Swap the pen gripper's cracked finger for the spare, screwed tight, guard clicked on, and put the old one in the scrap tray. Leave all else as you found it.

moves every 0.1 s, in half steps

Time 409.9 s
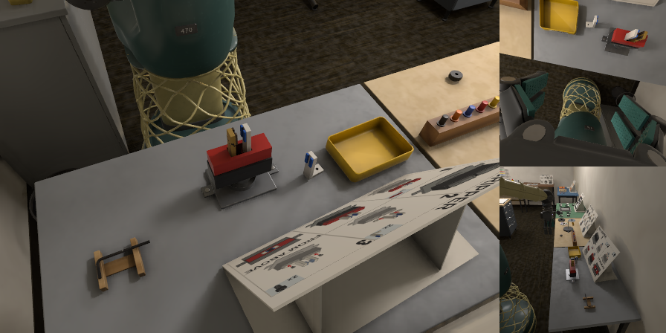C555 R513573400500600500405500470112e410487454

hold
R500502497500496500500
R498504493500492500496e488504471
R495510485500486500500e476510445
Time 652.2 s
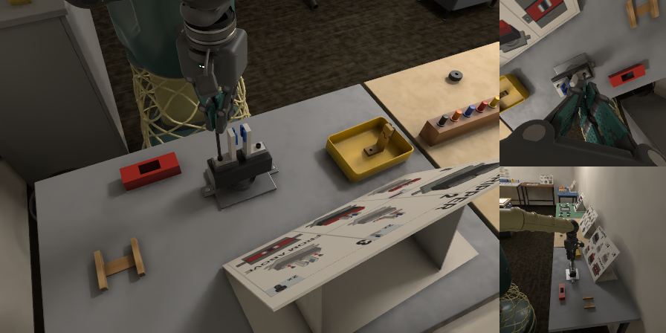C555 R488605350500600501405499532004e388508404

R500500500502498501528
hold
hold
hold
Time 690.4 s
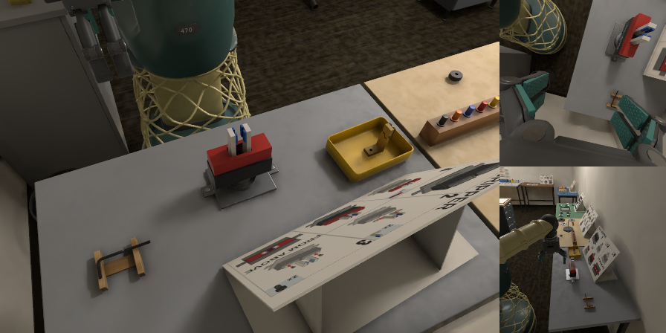C555 R447585362501600500539499408111e331535397

hold
hold
hold
hold
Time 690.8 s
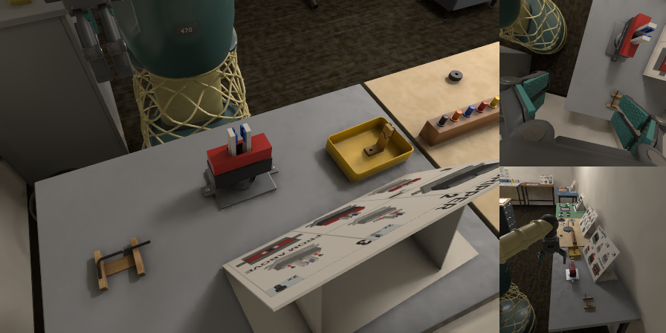C555 R447585362501600500539499408111e331535397

done
